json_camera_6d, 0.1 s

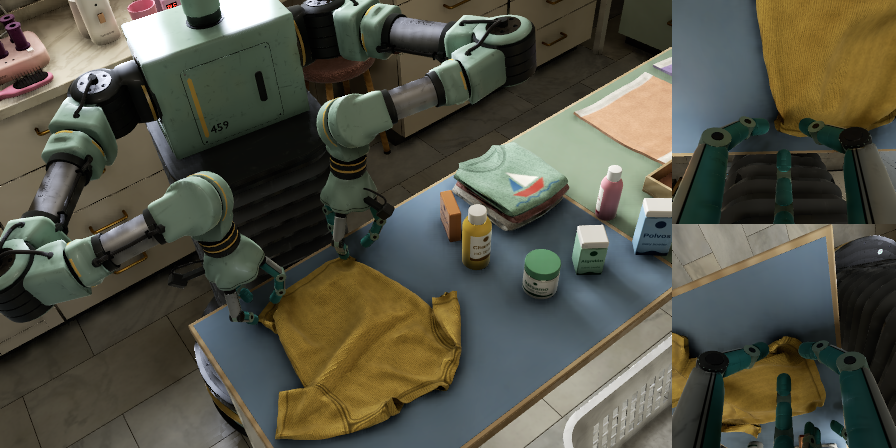R -130 130 1083, 26 67 69, 22 -74 64, 40, tips 0 -28 147, 24 14 147, -24 14 146. L 24 31 1155, 3 79 61, -34 58 -74, 40, tips 0 28 147, 24 -14 146, -24 -14 147. Base. Camera 1704, -12 -71 -70
{"right": {"position": [-0.130, 0.130, 1.083], "rotation": [-0.938, 0.012, 0.345, 0.224, -0.739, 0.635], "gripper": 0.040, "thumb": [0.000, -0.028, 0.147], "index": [0.024, 0.014, 0.147], "middle": [-0.024, 0.014, 0.146]}, "left": {"position": [0.024, 0.031, 1.155], "rotation": [0.939, 0.190, -0.288, -0.344, 0.576, -0.741], "gripper": 0.040, "thumb": [0.000, 0.028, 0.147], "index": [0.024, -0.014, 0.146], "middle": [-0.024, -0.014, 0.147]}, "base": [0.000, 0.000, 0.000]}

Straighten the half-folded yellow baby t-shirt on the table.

{"right": {"position": [-0.129, 0.129, 1.084], "rotation": [-0.969, 0.139, 0.203, 0.040, -0.725, 0.688], "gripper": 0.042, "thumb": [0.000, -0.028, 0.147], "index": [0.025, 0.015, 0.147], "middle": [-0.025, 0.014, 0.146]}, "left": {"position": [0.022, 0.033, 1.156], "rotation": [0.980, 0.085, -0.177, -0.192, 0.609, -0.769], "gripper": 0.042, "thumb": [0.000, 0.028, 0.147], "index": [0.025, -0.014, 0.146], "middle": [-0.025, -0.014, 0.147]}, "base": [0.000, 0.000, 0.000]}
